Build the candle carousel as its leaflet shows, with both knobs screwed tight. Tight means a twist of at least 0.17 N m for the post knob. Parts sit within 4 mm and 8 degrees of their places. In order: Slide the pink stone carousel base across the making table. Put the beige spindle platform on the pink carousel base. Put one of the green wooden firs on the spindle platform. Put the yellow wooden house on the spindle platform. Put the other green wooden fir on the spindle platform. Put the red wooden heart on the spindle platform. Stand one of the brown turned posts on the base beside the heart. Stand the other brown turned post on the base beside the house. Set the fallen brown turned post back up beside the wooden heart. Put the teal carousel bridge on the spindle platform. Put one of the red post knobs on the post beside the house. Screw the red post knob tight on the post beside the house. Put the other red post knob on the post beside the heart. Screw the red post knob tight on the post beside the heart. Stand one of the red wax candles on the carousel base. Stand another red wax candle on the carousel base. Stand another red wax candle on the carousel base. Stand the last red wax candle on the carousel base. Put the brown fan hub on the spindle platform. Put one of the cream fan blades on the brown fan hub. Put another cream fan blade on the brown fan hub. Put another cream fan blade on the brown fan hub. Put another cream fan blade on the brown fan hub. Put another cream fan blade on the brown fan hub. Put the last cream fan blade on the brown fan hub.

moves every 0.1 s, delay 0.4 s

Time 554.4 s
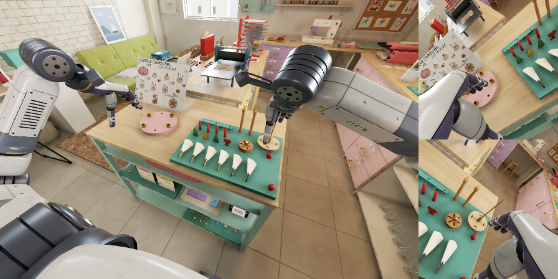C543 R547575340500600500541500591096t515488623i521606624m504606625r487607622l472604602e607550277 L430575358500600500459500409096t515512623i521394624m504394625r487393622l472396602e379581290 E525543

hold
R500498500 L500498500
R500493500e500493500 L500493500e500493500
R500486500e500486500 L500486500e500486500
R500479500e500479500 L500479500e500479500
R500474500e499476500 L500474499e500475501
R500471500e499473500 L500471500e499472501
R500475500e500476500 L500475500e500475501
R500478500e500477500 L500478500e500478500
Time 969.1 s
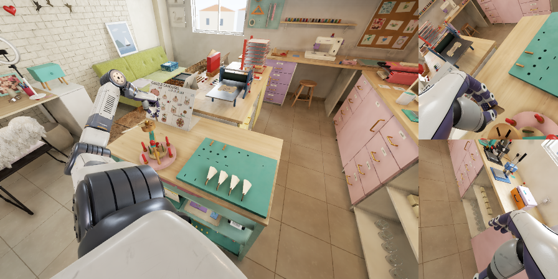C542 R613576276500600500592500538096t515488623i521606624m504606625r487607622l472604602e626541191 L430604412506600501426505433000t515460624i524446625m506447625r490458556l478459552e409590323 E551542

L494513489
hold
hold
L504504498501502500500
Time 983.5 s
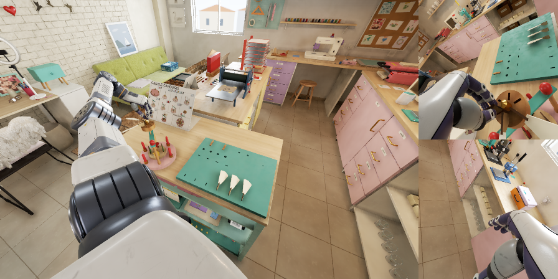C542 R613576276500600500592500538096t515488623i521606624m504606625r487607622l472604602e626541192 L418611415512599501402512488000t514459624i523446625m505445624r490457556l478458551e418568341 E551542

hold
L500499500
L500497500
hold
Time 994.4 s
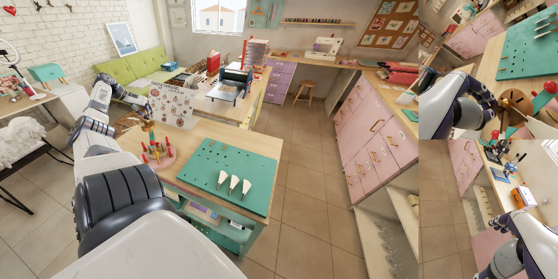C542 R613576276500600500592500538096t515488623i521606624m504606625r487607622l472604602e625541192 L419611415511599509402512483000t515459624i525446625m506445625r490457556l478458551e413575335 E551542

hold
hold
L500499500
L500498500
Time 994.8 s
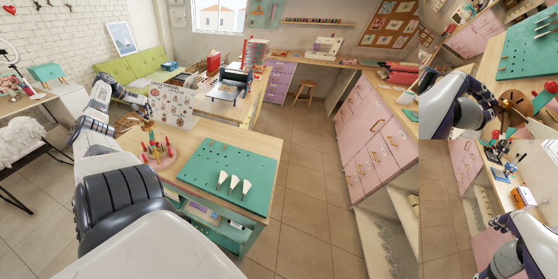C542 R613576276500600500592500538096t515488623i521606624m504606625r487607622l472604602e626541191 L419611415511599508402512483000t515459624i525446626m506445625r490457556l478458551e413575335 E551542

hold
hold
hold
hold
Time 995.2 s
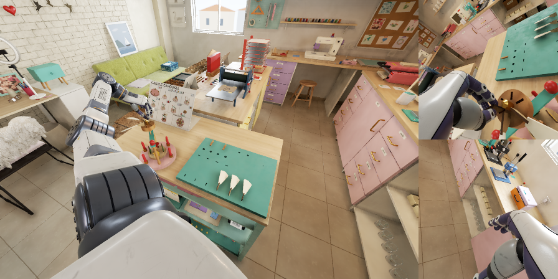C542 R613576276500600500592500538096t515488623i521606624m504606625r487607622l472604602e626541191 L419611415511599509402512483000t515459624i525446626m506445625r490457556l478458551e413575335 E551542

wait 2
L500500501497502503500
L500500502494503506500
L499500502
L500503500
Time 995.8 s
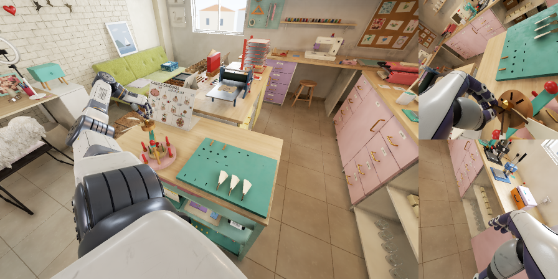C542 R613575276500600500592500538096t515488623i521606624m504606625r487607622l472604602e626541191 L419611415511599509402512483000t515459624i525446626m506445625r490457556l478458551e413575335 E551542

L500505499
L500505499
L500505500
L500505500
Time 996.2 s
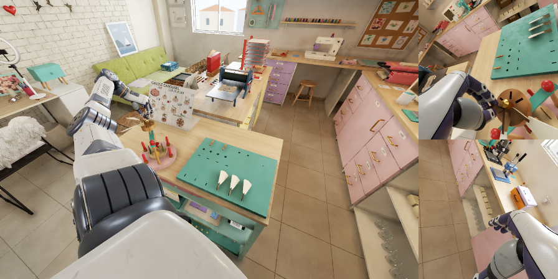C542 R613576276500600500592500538096t515488623i521606624m504606625r487607622l472604602e626541191 L419611416506600503401506485000t515459624i525446626m506445625r490457556l478458551e415570338 E551542

L500504500
L500504500
L500503500t504481492i497509496
hold
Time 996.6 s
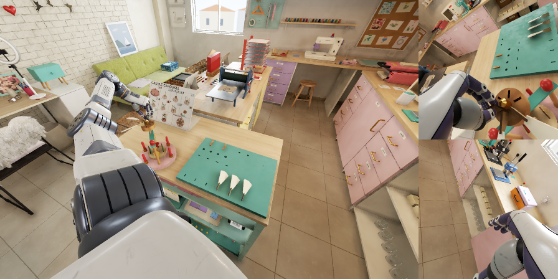C542 R613575276500600500592500538096t515488623i521606624m504606625r487607622l472604602e626541192 L419613415506600503401506485000t515459624i525446626m506445625r490457556l478458551e415571338 E551542

hold
hold
L499500500500493500500
L498501499500484500500
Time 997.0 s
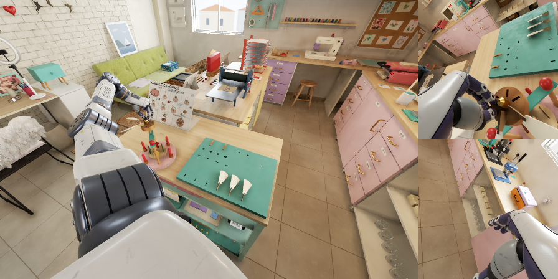C542 R613576276500600500592500538096t515488623i521606624m504606625r487607622l472604602e626541191 L419614415506600503401506485000t515459624i525446626m506445625r490457556l478458551e415572338 E551542

L494501497500474500500
L492500496500468500500
L492499496500464500500e483531465
L494499495500464500500
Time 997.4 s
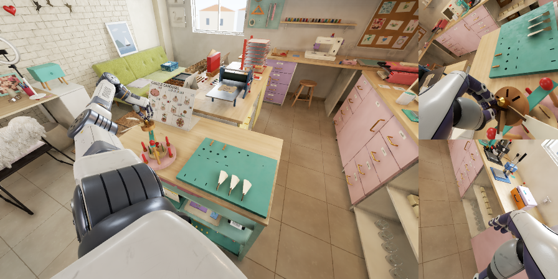C542 R613576276500600500592500538096t515488623i521606624m504606625r487607622l472604602e625541191 L419614415506600503402506482000t515459624i524446625m506445625r490457556l478458551e415573337 E551542

L495499494500464500500
L496500494500464500500
L496500494500464500500
L497500493500464499500
